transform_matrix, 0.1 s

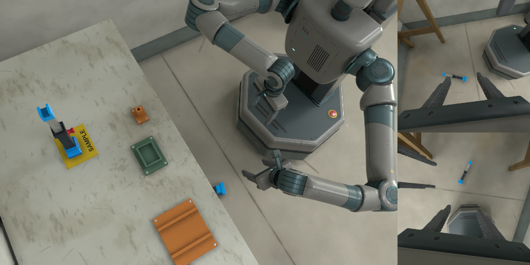R 457 67 743, 1 0 -100, -18 -98 0, 80. L 579 197 632, -9 -50 -86, -98 18 0, 80. Base. Camera 1059 330 1914, -29 -27 -92, -77 64 6
right matrix: 0.984 -0.178 0.006 0.457 -0.178 -0.984 0.002 0.067 0.006 -0.003 -1.000 0.743; gripper: 0.080
left matrix: -0.150 -0.984 -0.094 0.579 -0.846 0.177 -0.503 0.197 0.511 0.004 -0.859 0.632; gripper: 0.080
base: 0.000 0.000 0.000

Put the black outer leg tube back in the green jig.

right matrix: 0.984 -0.178 0.007 0.457 -0.178 -0.984 0.002 0.067 0.006 -0.003 -1.000 0.716
left matrix: -0.150 -0.984 -0.094 0.579 -0.846 0.177 -0.503 0.198 0.512 0.004 -0.859 0.606
